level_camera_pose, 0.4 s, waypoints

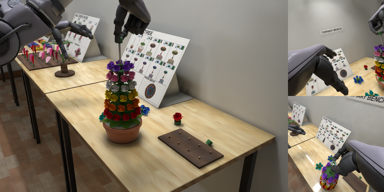R -65 142 758, -38 92 14, 56 10 83, 3, tips 15 34 125, 22 59 126, 5 45 62, -12 43 56, -28 40 50. L -244 211 973, 65 75 -15, -74 56 -37, 96, tips 15 12 123, 26 -105 124, 5 -106 125, -16 -106 122, -40 -102 103. Base. Camera 468, 0 39 92, 100 0 0
R484535440462592514556510583003t500500500i500500500m500500500r500500500l500500500 L439553493565575485426556463096t500500500i500500500m500500500r500500500l500500500 B500500500

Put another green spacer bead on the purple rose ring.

R484537440463592514556510582000t502509498i499491497r500499501l500499501
